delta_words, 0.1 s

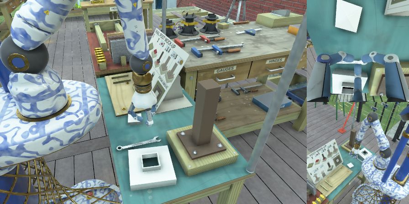R -38 525 622, 2 100 3, 98 -2 -18, 20, tips 0 -18 133, 15 9 132, -15 9 132. Base. Camera 1349, -1 57 82, 100 2 0

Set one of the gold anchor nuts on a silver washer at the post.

R left 33 down 4 away 44 cw 19 tipleft 1 close 1t500500499i500500500m500500500 B500500500
